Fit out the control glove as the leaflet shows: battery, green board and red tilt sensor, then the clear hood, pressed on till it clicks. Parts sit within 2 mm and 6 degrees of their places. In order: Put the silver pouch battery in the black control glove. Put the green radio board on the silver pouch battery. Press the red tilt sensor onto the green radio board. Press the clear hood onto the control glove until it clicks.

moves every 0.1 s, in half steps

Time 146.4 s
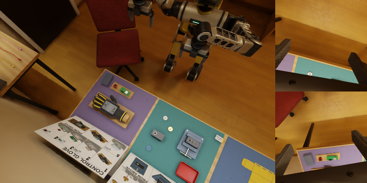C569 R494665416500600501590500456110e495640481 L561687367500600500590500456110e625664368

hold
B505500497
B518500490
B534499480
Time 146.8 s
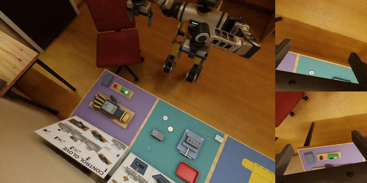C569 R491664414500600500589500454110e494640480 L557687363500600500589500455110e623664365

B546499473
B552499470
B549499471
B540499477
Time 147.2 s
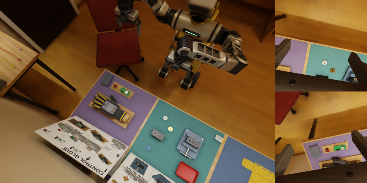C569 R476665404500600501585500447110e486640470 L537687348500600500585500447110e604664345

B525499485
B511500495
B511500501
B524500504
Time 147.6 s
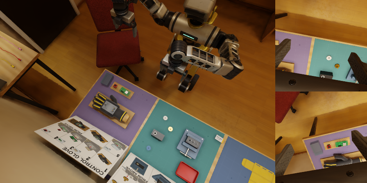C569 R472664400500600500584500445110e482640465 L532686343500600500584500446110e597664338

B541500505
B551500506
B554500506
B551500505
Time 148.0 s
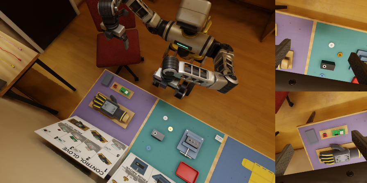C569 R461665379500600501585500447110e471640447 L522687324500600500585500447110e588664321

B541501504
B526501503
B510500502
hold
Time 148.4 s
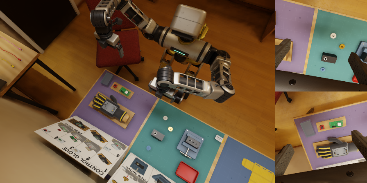C569 R456665370500600501585500448110e464640435 L518687315500600500585500448110e582664311

hold
hold
hold
hold
L503500498500498500500
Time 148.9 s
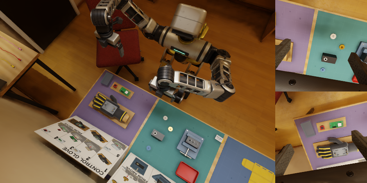C569 R456665371500600501585500448110e464640436 L518687316500600500585500448110e582664311

L517506489500492500500e523496494
L536514478500482500500e547490490
L562522463500468500500e577484489
L581530453500458500500e602480494
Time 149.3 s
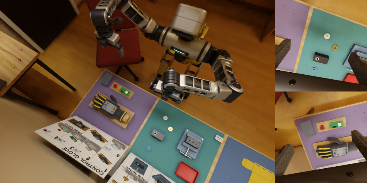C569 R456665371500600501585500448110e464640436 L525690311500600499592500460110e592663309

L593534445500452500500e608484500
L597536440500450500500e604502497
L601536439500448500500e600522495
L607538440500448500500e598532499
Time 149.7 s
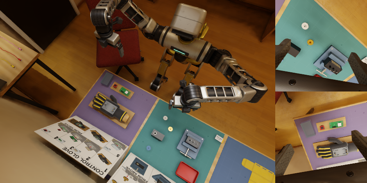C569 R456665371500600501585500448110e464640436 L546698298500600499600500497110e615663309

L607538440502448499500e593536505
L605536441502448499500e583538509
L602536441500448500500e577538514
L601536439499448498500e569536516
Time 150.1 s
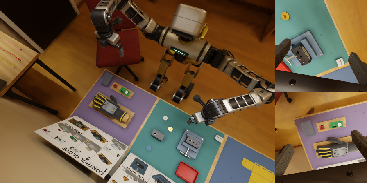C569 R456665371500600501585500448110e464641436 L569706285499600500593500536110e634671311

L600536437499448498500
L598542439500450500500
L594554446500454500500
L587568454499458498500
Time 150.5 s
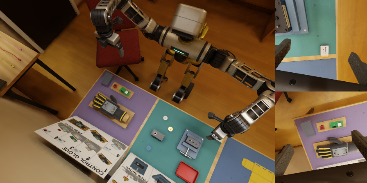C569 R456665371500600501585500448110e464640436 L591715272499600500574500568110e646680314

L565584464499466498500
L543590474500476500500
L522576485500488500500
L507554496
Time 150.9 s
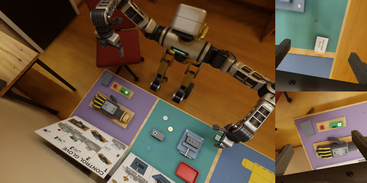C569 R456665370500600501585500448110e464640436 L601733266500600500559500581110e652688317

L500528500
hold
hold
hold
hold
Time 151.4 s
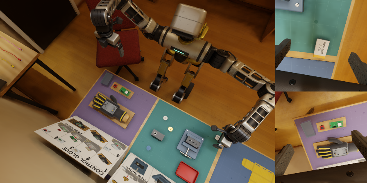C569 R456665371500600501585500448110e464640436 L601737266500600500559500581110e653689317

L508512497500500500460
L514526493500500500460
L520538491500498500460
L520542491500498500474
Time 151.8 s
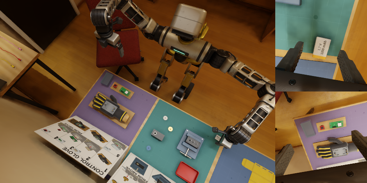C569 R456665371500600501585500448110e464640436 L604743265500600500559500581052e654690317

L514538496
L503530498
L500516500
hold
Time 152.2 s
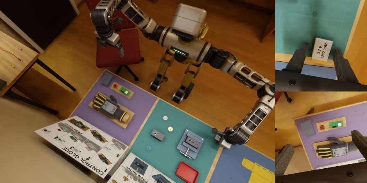C569 R456665371500600501585500448110e464640436 L606748264500600500559500581049e654692318

hold
L498500501500500500460
L500500500500500500460
L500500500500500500460
L500500500500500500490
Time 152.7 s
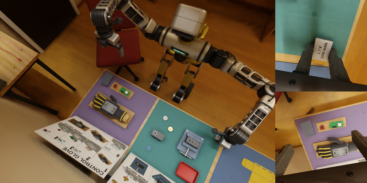C569 R456665371500600501585500448110e464640436 L605748264500600500559500581029e654692318

L500500500500500500490
L500500500500500500490
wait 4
L500478500
L498452501
L494424502
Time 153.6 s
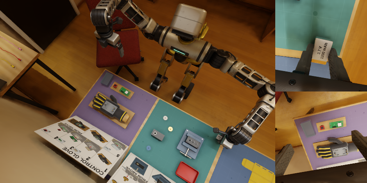C569 R456665371500600501585500448110e464640436 L605741264500600500559500581029e654691318

L488406503500496500500e486470493
L474398508499490498500e479460490
L460400512499486498500
L435420517502480499500
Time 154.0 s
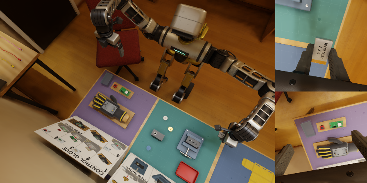C569 R456665371500600501585500448110e464641435 L598720266500600499552501586029e650684316

L414442522503472501500
L401466528500468500500
L397482530500466500500
L395488530500464500500e435466479
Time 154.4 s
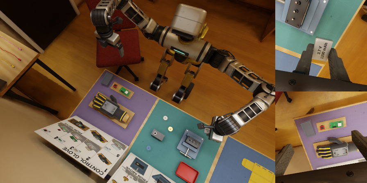C569 R456665371500600501585500448110e464641435 L577713272501600500529500596029e638676310

L392488526500464500500e428464483
L391486528498464501500e424468484
L392486529499464503500e420472489
L396486531501466502500e418472493
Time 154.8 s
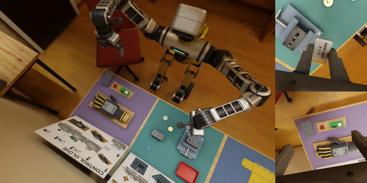C569 R456665371500600501585500448110e464640436 L553710279500600500503500600029e621669307

L403486531500468500500e420476499
L420488525498474501500
L443494516498480501500
L470498508
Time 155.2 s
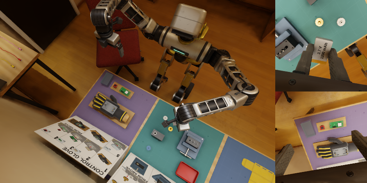C569 R456665371500600501585500448110e464640436 L538708283501600500485500599029e606665307

hold
L500500500501500502500
hold
hold
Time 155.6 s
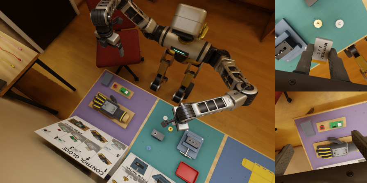C569 R456665371500600501585500448110e464640436 L537708284500600500485500599029e605665307

B502500493
B505500482
B510500469
R498500501 B514499458
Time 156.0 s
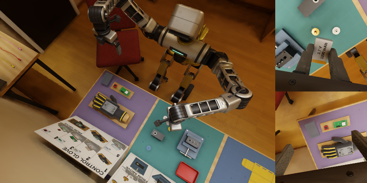C569 R452665375500600501581500442110e464640439 L527708283500600500491500600029e599665303

L497500499 B517499447
B520499438
R499500503 B522499431
B523498427
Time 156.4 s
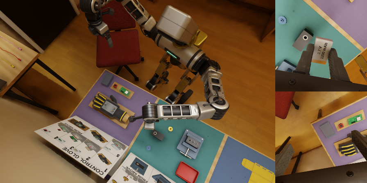C569 R443665388500600500571500429110e465641450 L502708285500600500508500600029e573665292

L498500501 B524498425
B524498425
B524499427
B522499431
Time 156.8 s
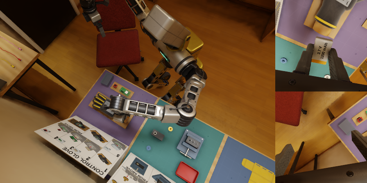C569 R433665411500600500551500414110e470641463 L464708296500600500533500594029e539665285

B520499437
R500500500 B517499446
L502498499 B514499456
B510499468
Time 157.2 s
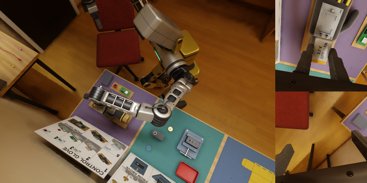C569 R430665424500600500538500408110e475641472 L445708306500600500546500589029e513665285

R502500499 B506500481
R501500497 L502500499 B502500492
L503500498 B501500493
B501500489
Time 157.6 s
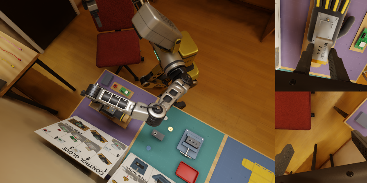C569 R430665428500600500534500406110e476640474 L439708309500600500550500587029e507665285

B501500490
hold
hold
hold
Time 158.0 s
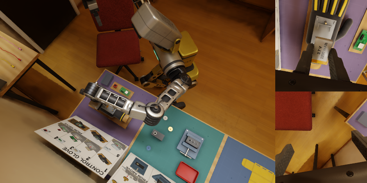C569 R430665430500600500533500405110e477640475 L438708311500600500551500586029e505665286

hold
L499482498
L499472498
L495496503
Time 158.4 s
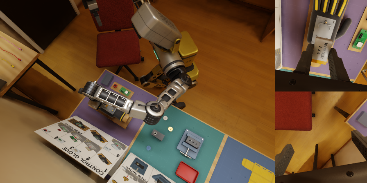C569 R430665430500600500533500405110e477640475 L438705311500600500551500586029e505664287

L492534506500502500500
L490566507
L492580506
L495570503
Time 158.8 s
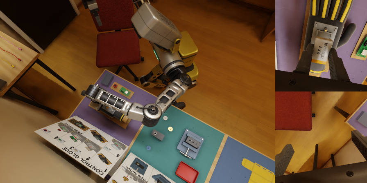C569 R430665430500600500533500405110e477640475 L436719312500600500552500586029e503669285

L498548501
L501522502
L501506502
L500500500
hold
L500502500
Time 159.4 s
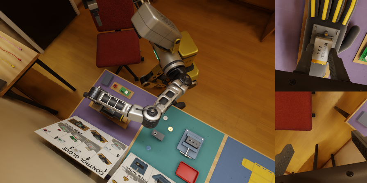C569 R430665430500600500533500405110e477640475 L436723312500600500552500586029e503672284

L507506500502500496500
L514514500503500493500
L513520501503500491500
L508522502504500492500
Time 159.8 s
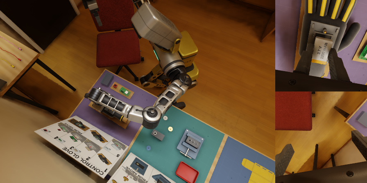C569 R430665430500600500533500405110e477640475 L438726312504600502552496586029e503673283

L504520502502500496500
L502516499501500497500
L496508498
L492502498
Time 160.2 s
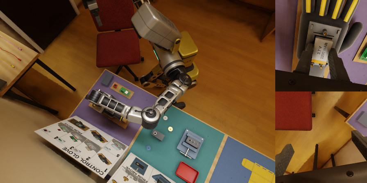C569 R430665430500600500533500405110e477640475 L438730312507600503551494585029e502675283

L493502500
L494502499
L496504501499500506500
L496506501497500509500
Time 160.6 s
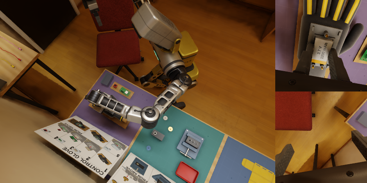C569 R430665430500600500533500405110e477640475 L438730312506600503552494586029e502675284

L498508501495500511500e513492494
L500506500497500509500
hold
hold
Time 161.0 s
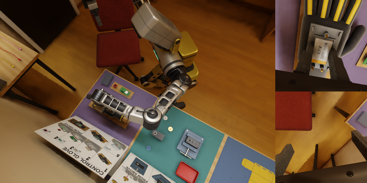C569 R430665430500600500533500405110e477641475 L438731312500600501552499586029e504674282

L498500501500500500515
hold
hold
hold
L500498500
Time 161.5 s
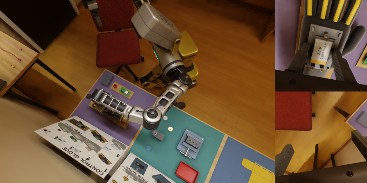C569 R430665430500600500533500405110e477641475 L438731312500600501552499586044e504674282

L503484501
L506468506500500500540
L515460529498502501540
L525466555500504500527
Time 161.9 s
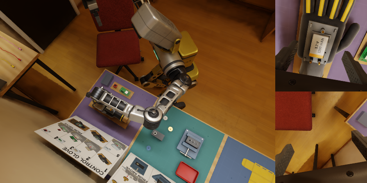C569 R430665430500600500533500405110e477641475 L439725315500600500552500585084e504671283

L533478574500506500500
L537492584500506500500
L539504587500506500500
L539514587500506500500e484484523
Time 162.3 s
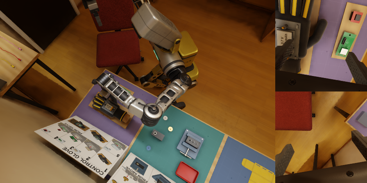C569 R430665430500600500533500405110e477641475 L447723332499600500556500583100e503668286

L535530578e480490523
L530542566501504497500e477500520
L521546542
L511540519500502500500
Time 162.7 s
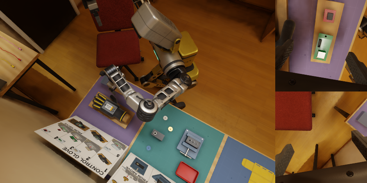C569 R430665430500600500533500405110e477640475 L453731346501600499558500581100e498667291

L504524507
hold
hold
hold
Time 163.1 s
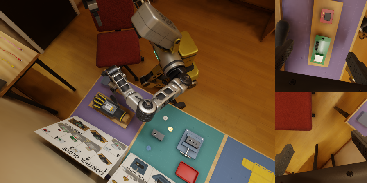C569 R430665430500600500533500405110e477640475 L454734347500600499559500581100e498668291

L508514494502500499460
L519528489502500499460
L528540484500500500462
L529544485
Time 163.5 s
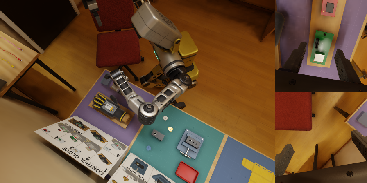C569 R430665430500600500533500405110e477640475 L458740344500600500559500581055e499670288

L519540492
L506532498
L500518500
hold
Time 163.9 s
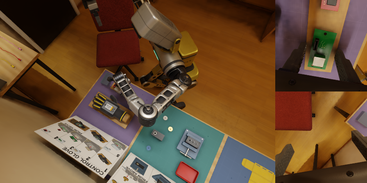C569 R430665430500600500533500405110e477640475 L460746344500600500559500581055e499673286

hold
L500498500500498500460
L500500500500500500460
L500500500500500500460
L500500500500500500490
